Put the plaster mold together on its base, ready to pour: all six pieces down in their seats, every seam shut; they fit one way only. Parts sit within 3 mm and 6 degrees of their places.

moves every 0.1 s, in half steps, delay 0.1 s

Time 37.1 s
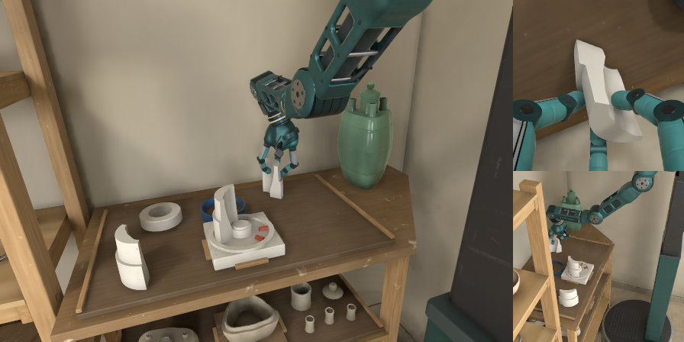C522 R509590474487594532423470556030t500477653i521512652m481511653e527526404

R498496499t500515494m516491491
Ri481489490
Ri478487488m513493493
Rt500513494i475485486m515492492
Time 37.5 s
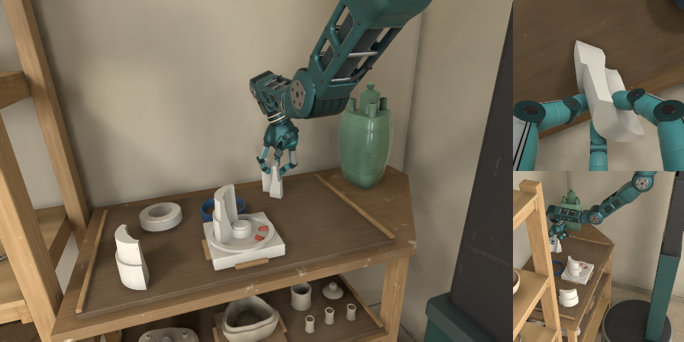C522 R509590474487594532423470557023t500482651i521512652m485509650e527526404

Rt500515492i473484484m517491490
Ri473484483m518491490
R500488500t500515492i474484484m518491490e500490500
R500472500i474485485m517492490e500472500
R500456500m517492490e500458500
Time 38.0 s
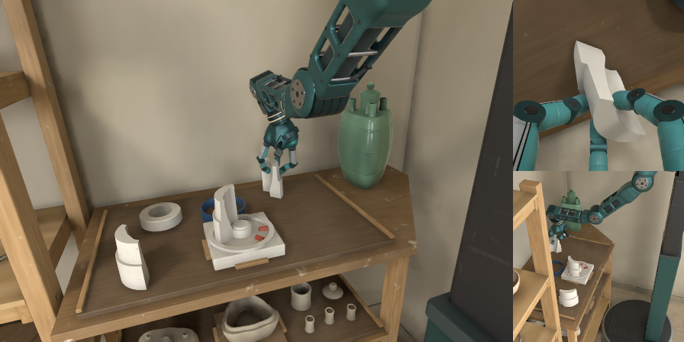C522 R509589474487594532423470557022t500483651i521512652m486508650e527525404

R500446500i474484485m517493490e500454500
R501444498m517493490e500456500
R501448498t501514493i474484484m518493490e500456500
R501462498t501514493i474484484m518494490e500456500
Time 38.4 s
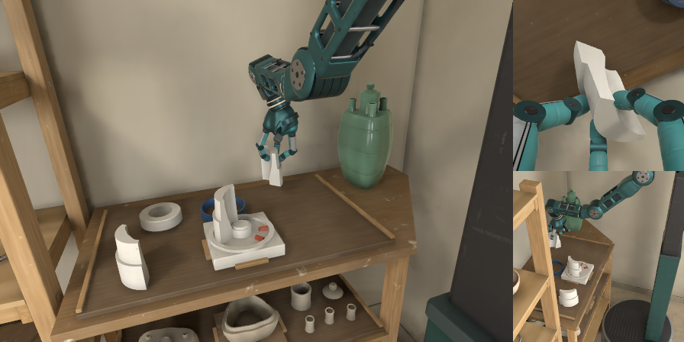C522 R509579474487594532423470556022t500483651i521512653m486508650e527516404

R500480500t501514493i474484484m518494490e499470502
Rt501514493i474484484m518494491
Rt501514493i474484484m518495491
Rt501514493i474484484m518495491
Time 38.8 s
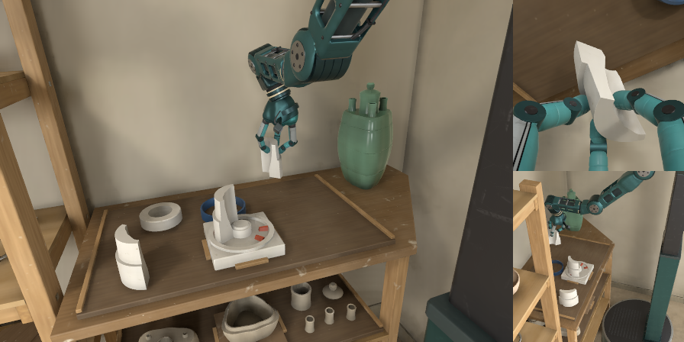C522 R509574474487594532423470557022t500483651i521512653m486508650e527510404

Rt501514494i474483484m518495491
Rt501514494i474483484m518495491
R502498490502500501500t501513493i473483483m518496491
R507498476503500502500t501514493i473483483m518496491
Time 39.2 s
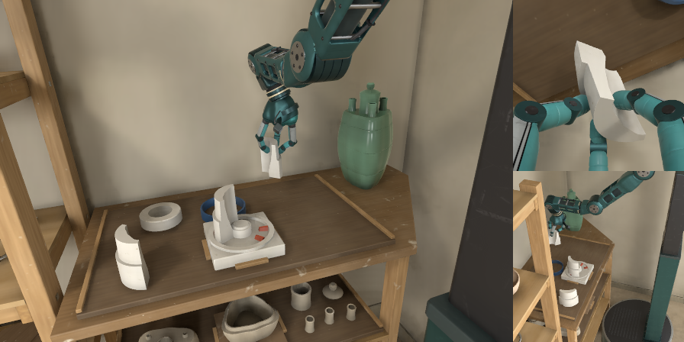C522 R509574474487594532423470557022t500483651i521512653m486508650e527510404

R511500459513502506500t501513493i473483483m518496491
R513498446524504512500t501513493i473483483m518497491
R512500430532512517500t501513493i473483483m518497491
R509496424534526524500t501513494i473483483m518497492
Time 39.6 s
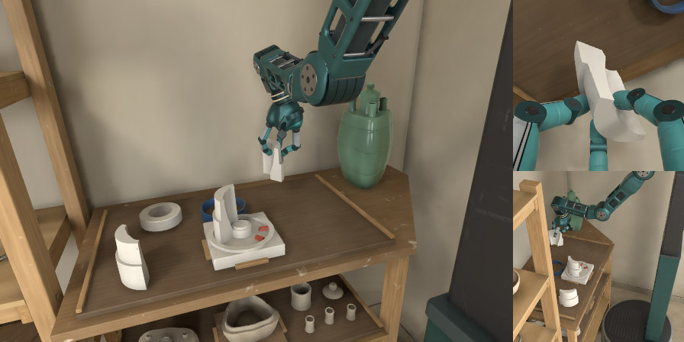C522 R511574467484590540425462555021t500483651i521512653m486508650e532521392

R506494421525540530500t501513494i473483483m517497492
R499494424515548535500t501513494i473483483m517498492
R496498429506552536500t501513494i473483483m517498492
R494500432499554536500t501513494i473483483m517498492
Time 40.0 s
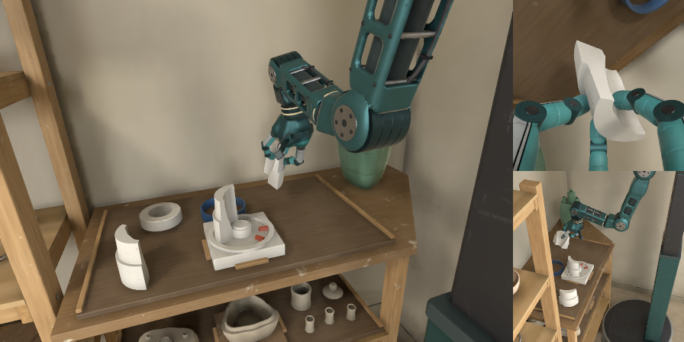C522 R512573451481577561451439562022t500483651i521512653m486508650e540532368

R493498437494556537500t502513493i473483482m517498492
R490498437489554536500t502513493i473483482m517499492
R489496439483554535500t502512493i473483482m517499492
R488496440480554532500t502512494i473483482m517499492
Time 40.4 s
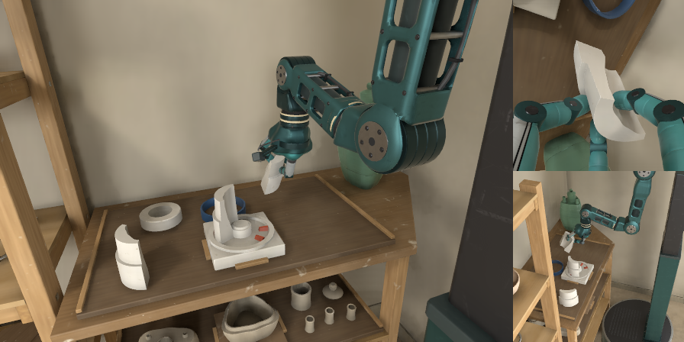C522 R511573437487575565497434575021t500483651i521512652m486508650e545534355

R487498442475554529500t502512494i473483482m517499492
R486500439473554525500t502512494i473483482m517500493
R485498438471552521500t502512494i473483482m517500493
R480496437470550515500t502512495i473483482m517500493
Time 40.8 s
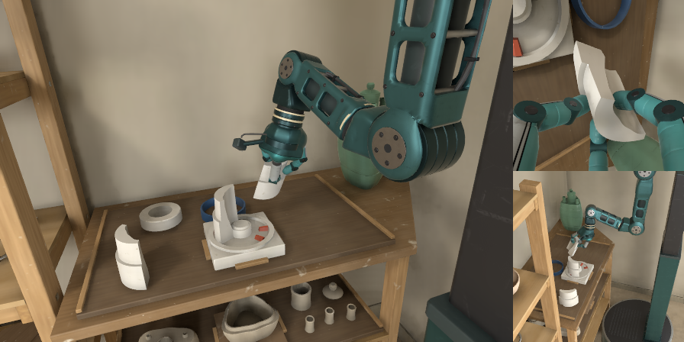C522 R508573424495583555540451578022t500483651i521512652m486508650e548534350

R477496435468548507500t502512495i473482482m517501493
R472498432468546500500t502512495i473482482m517501493
R465500432469540488500t502512494i473482482m517501493
R457504429469532478500t502512494i473482482m517501493
